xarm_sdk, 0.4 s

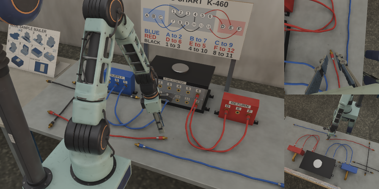R 414 -111 939, 9 -25 -96, -94 -34 0, 31. Base. Camera -427 -351 1782, 74 29 -61, 37 -93 0
arm.set_servo_cartesian([413.7, -111.4, 938.9, 179.8, -15.3, -70.1])
arm.set_gripper_position(189)
base.move(0.0, 0.0, 0.0)

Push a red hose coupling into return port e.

arm.set_servo_cartesian([412.5, -104.3, 878.4, 180.0, -16.0, -69.2])
base.move(0.1, 0.0, 0.0)
